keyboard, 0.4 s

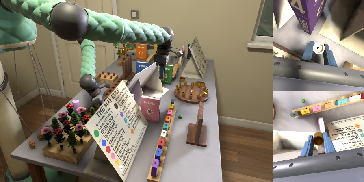R 137 453 1028, 0 100 0, -29 0 -96, 27. L -164 686 1051, 50 86 -1, -2 0 -100, 26. Base. Camera 750, 0 47 88, 100 0 0

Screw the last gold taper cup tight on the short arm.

R> x10 L> d2 r104 w25 q7 x10
